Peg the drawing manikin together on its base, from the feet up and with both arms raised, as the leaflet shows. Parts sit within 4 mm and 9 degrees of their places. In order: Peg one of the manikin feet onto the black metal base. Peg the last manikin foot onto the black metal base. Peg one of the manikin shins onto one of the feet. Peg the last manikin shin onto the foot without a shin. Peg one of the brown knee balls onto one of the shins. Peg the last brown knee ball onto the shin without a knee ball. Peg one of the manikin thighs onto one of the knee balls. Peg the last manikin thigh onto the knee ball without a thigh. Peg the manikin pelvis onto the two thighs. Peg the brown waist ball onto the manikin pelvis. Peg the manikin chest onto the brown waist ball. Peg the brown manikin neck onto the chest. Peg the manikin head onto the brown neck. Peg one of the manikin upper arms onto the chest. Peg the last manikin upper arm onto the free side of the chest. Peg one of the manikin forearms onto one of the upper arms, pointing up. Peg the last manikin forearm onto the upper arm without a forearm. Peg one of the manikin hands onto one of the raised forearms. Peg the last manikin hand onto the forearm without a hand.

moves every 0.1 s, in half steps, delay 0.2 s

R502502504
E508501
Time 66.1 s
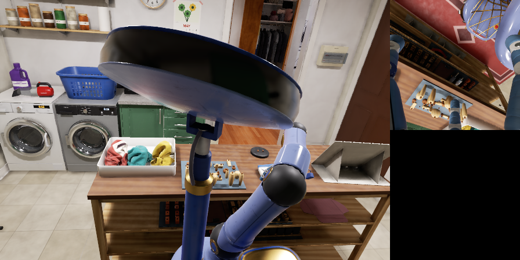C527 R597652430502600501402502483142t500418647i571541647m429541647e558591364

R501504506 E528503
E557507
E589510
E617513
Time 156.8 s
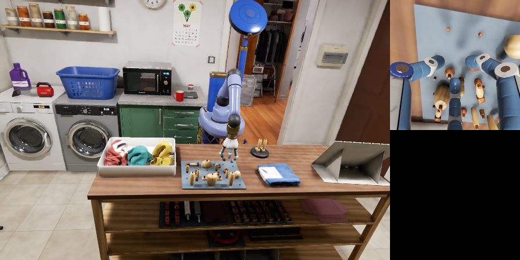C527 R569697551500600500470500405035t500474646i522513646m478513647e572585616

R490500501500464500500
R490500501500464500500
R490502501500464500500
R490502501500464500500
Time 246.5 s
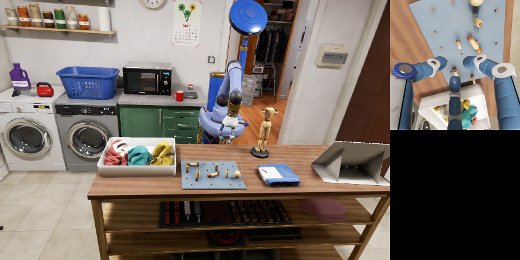C527 R560664547493600494430491429028t500478647i519511647m481511646e573575627

R431554446496522499500
R425550443496522501500
R423546443498522502500
R429544446498522500500
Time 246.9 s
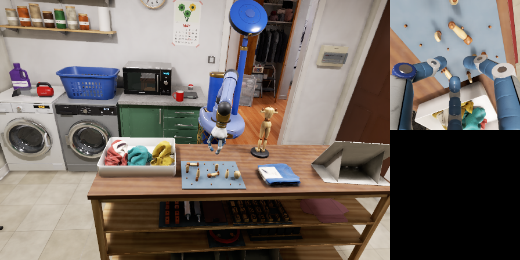C527 R544676535493600495419491442029t500478647i519511647m480511646e567588613

R435546448496522499500
R446546456496518501500
R457550464498514502500
R473558476498510500500
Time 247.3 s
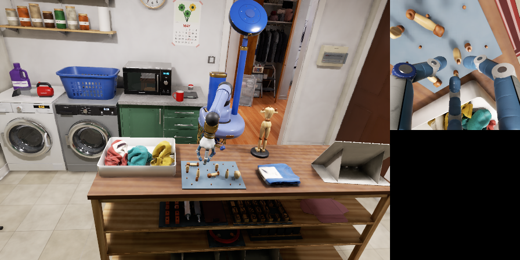C527 R528687523492600496410491457029t500478647i519511647m480511646e558606601

R486562488498508500500
R497546493
R500528498
R500512498
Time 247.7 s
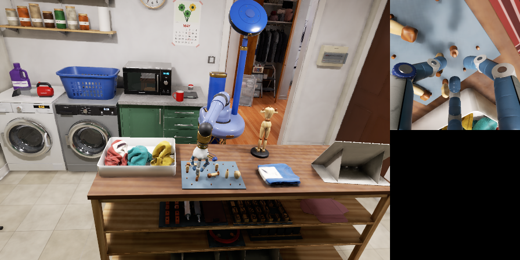C527 R521699518492600496407491465029t500478647i519511647m480511646e553622596

R500504500
R500500500
hold
R500500500
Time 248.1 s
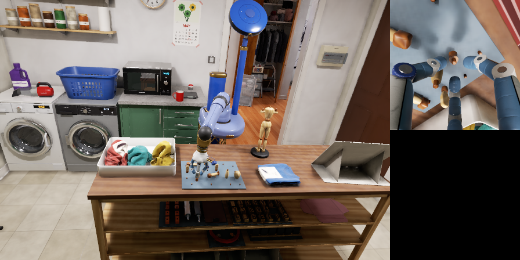C527 R521703518491600496407490466029t500478647i519511647m480511646e552624596

R500506500
R500516500
R502526500
R502530500
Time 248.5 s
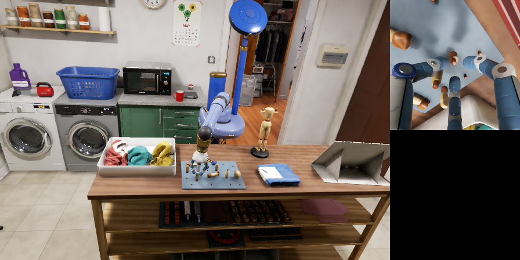C527 R521704518491600496407490465029t500478647i519511647m480511646e552624596

R500526500
R500516500
R500506500
hold
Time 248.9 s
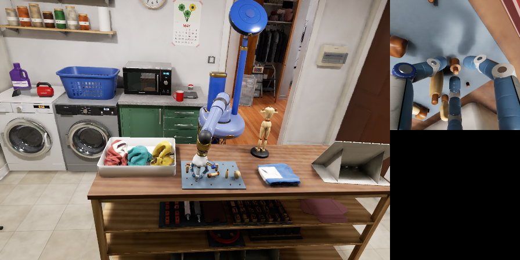C527 R521710518491600496407490465029t500478647i519511647m480511646e552627595

Rt500503500i498499500m502499500
Rt500505500i496498500m507496500
R500500502t500505500i496498500m508495500
Rt500505500i495498500m504498500
Rt500505500i495497500m504498500
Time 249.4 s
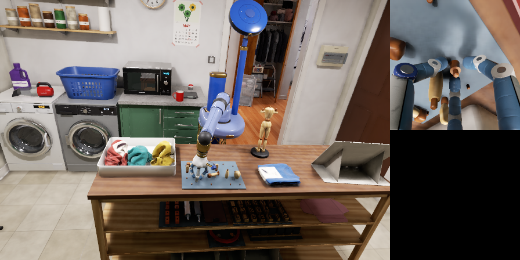C527 R521711518491600496407490465025t500480647i518510647m482510647e552627595

Rt500504500
Rt500503499i496498498m505497498
Rt500505497i493496496m509495496
Rt500507496i491495494m510494494
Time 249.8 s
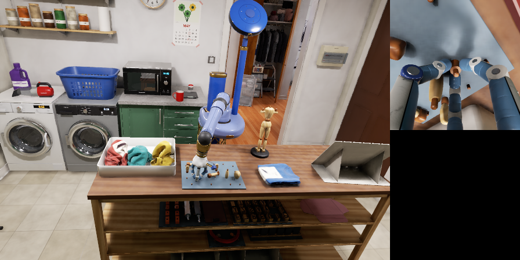C527 R521711518491600496407490465013t500486647i513508647m488507647e552627595

R500496500i492495495m509495495
R500492500
R500486500
R500480500
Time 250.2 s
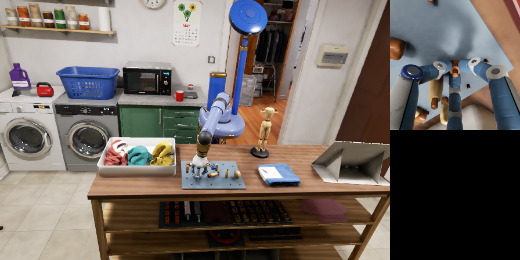C527 R521710518491600496407490465010t500487646i512507646m489506646e552627595

R500470500
R500462500
R500462500
R500468498
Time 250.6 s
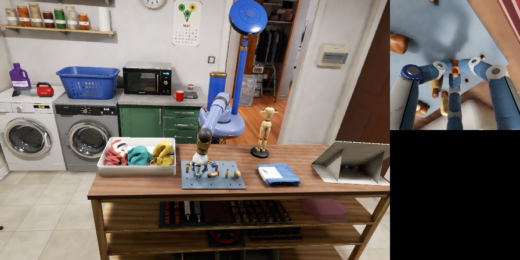C527 R521706518491600495407490465010t500487646i512507646m489506646e553625595

R500482500
hold
hold
hold
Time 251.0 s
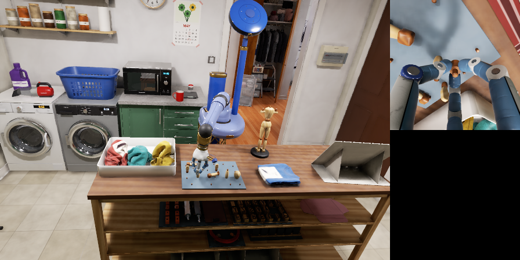C527 R521699518491600496407490465010t500487646i512507646m489506646e553622596

R500484500
R502468502
R509458507
R518456515500498500500
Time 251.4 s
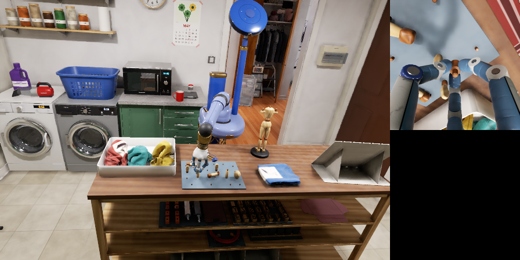C527 R521697518491600495407490465010t500487646i512507646m489506646e553621596

R535456525502494500500
R549460537502490500500
R562456547502488500500
R569450554504488501500i493495497
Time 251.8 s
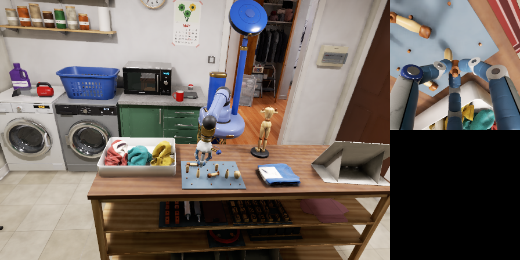C527 R527688522491599495408490462010t500487646i512507646m489506646e557610599

R571448554504488499500
R573448553504488499500
R575450553504488501500
R576450551504486501500
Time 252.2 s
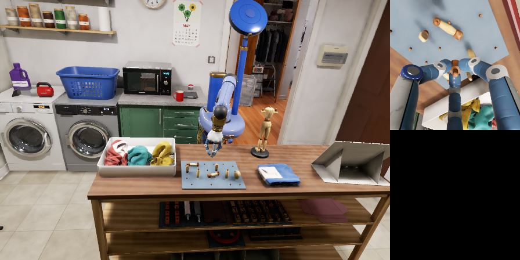C527 R542677534492600495412490454010t500487646i513507646m489506646e566592610

R576448551504486499500
R573448553506488499500
R575448553506488499500
R575450553504488501500
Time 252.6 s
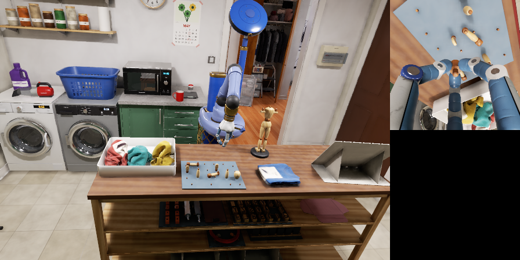C527 R559666545492600496417491445010t500487646i513507646m490506646e574579622

R573452555504486501500
R575454555504486499500
R575454553504488499500
R576454551504488499500
